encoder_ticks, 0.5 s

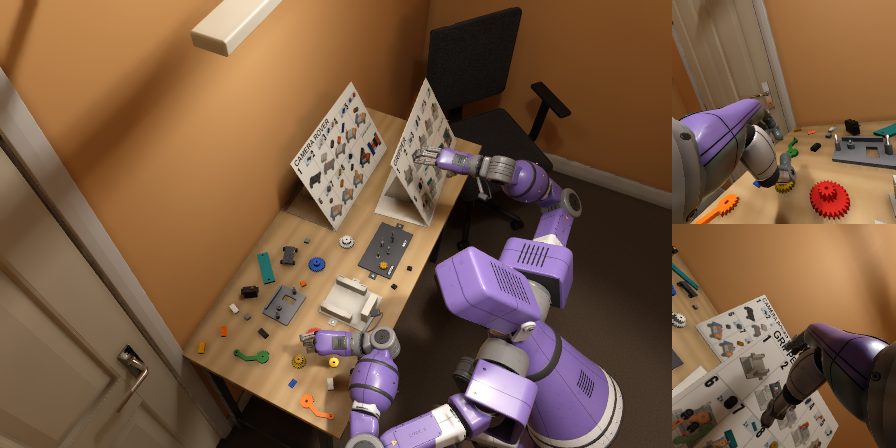R joints 17 76 58 131 64 -69 9, 476 -402 241, 57 -30 -77, 82 29 49, 96, tips 15 -12 123, 21 106 124, 4 106 125, -13 107 122. L joints 120 57 -91 136 11 -100 117, 564 211 96, 64 2 -77, -63 -56 -54, 12, tips 17 -28 107, 17 -66 108, 6 -43 75, -10 -40 66. Torso joints 269. Base. Camera 193 697 1495, 29 -50 -82, -88 -48 -2
2242,2913,2709,3543,2774,1269,2153,96,15,-12,123,21,106,124,4,106,125,-13,107,122,3417,2694,1007,3593,2171,911,3374,12,17,-28,107,17,-66,108,6,-43,75,-10,-40,66,269,0,0,2048

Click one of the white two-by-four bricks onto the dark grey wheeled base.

2243,2909,2712,3545,2777,1268,2150,96,15,-12,123,21,106,124,4,106,125,-13,107,122,3416,2694,1007,3596,2167,908,3376,12,17,-28,107,17,-66,108,6,-44,74,-10,-40,66,269,-16,-3,2073
